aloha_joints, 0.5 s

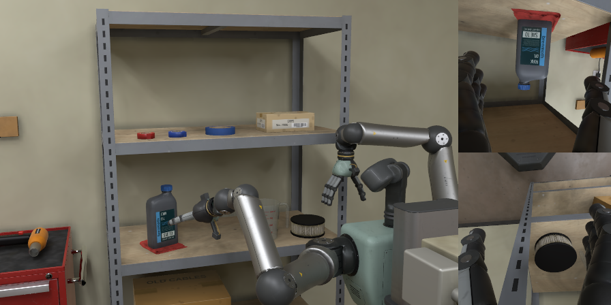R joints 169 2 -106 90 -85 79 79, 302 36 189, 0 0 -100, 0 100 0, 126, tips 0 -75 145, 23 74 147, 0 74 147, -23 74 147. L joints 87 136 -37 126 -66 15 26, 309 605 166, 85 28 -44, -31 95 0, 126, tips 0 76 145, 23 -74 147, 0 -74 147, -23 -74 147. Torso joints 504. Camera -1202 902 623, 95 -27 -15, -27 -96 -1
[1.519, 2.376, -0.638, 2.203, -1.151, 0.255, 0.456, 1.00, 0.000, 0.076, 0.145, 0.023, -0.074, 0.147, 0.000, -0.074, 0.147, -0.023, -0.074, 0.147, 2.952, 0.043, -1.846, 1.579, -1.480, 1.377, 1.384, 1.00, 0.000, -0.075, 0.145, 0.023, 0.074, 0.147, 0.000, 0.074, 0.147, -0.023, 0.074, 0.147, 0.504]

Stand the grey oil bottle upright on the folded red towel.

[1.527, 2.394, -0.623, 2.210, -1.166, 0.279, 0.452, 1.00, 0.000, 0.076, 0.145, 0.023, -0.074, 0.147, 0.000, -0.074, 0.147, -0.023, -0.074, 0.147, 2.948, 0.046, -1.840, 1.582, -1.480, 1.372, 1.390, 1.00, 0.000, -0.075, 0.145, 0.023, 0.074, 0.147, 0.000, 0.074, 0.147, -0.023, 0.074, 0.147, 0.505]
